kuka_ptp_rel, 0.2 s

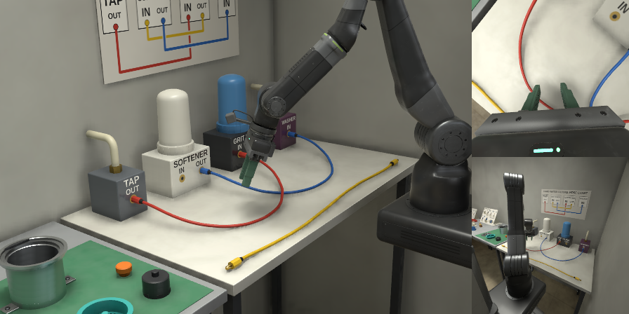R joints -45 33 100 2 26 -6, 455 305 101, 23 25 -94, 75 -66 1, 40. Torso joints 480. Camera -518 1388 640, 65 -70 -31, -74 -67 -3

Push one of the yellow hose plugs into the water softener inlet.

PTP_REL {A1 -5.94, A2 0.16, A3 -0.10, A4 1.13, A5 -0.35, A6 -2.96}
